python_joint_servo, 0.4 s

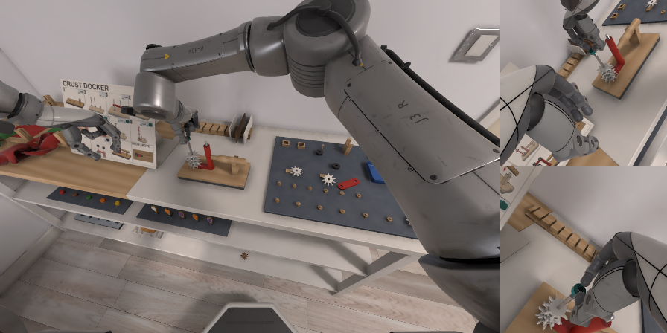R joints 114 9 -94 66 -104 72 -86, 629 216 162, 7 3 -100, 99 -12 7, 2, tips 17 38 123, 19 65 124, 7 47 73, -11 45 65. L joints 117 107 -126 108 -55 43 145, 511 407 203, 0 0 -100, -78 62 0, 30, tips 15 -28 135, 26 -74 136, 7 -74 135, -11 -44 71. Torso joints 631. Base. Head 0 46. Camera 136 4 531, 70 0 -72, 0 -100 0
right.servo_j([1.984, 0.156, -1.634, 1.157, -1.808, 1.257, -1.501])
right.gripper.move(0.002)
right.move_thumb(0.017, 0.038, 0.123)
right.move_index(0.019, 0.065, 0.124)
right.move_middle(0.007, 0.047, 0.073)
right.move_ring(-0.011, 0.045, 0.065)
left.servo_j([2.041, 1.866, -2.200, 1.878, -0.963, 0.758, 2.534])
left.gripper.move(0.030)
left.move_thumb(0.015, -0.028, 0.135)
left.move_index(0.026, -0.074, 0.136)
left.move_middle(0.007, -0.074, 0.135)
left.move_ring(-0.011, -0.044, 0.071)
torso.move(0.631)
base.move(0.000, 0.000, 0.000)
head.move(0.002, 0.797)

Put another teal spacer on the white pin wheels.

right.servo_j([1.978, 0.154, -1.640, 1.160, -1.815, 1.253, -1.493])
right.gripper.move(0.000)
right.move_thumb(0.016, 0.041, 0.122)
right.move_index(0.019, 0.061, 0.122)
right.move_ring(-0.011, 0.045, 0.064)
head.move(0.003, 0.797)
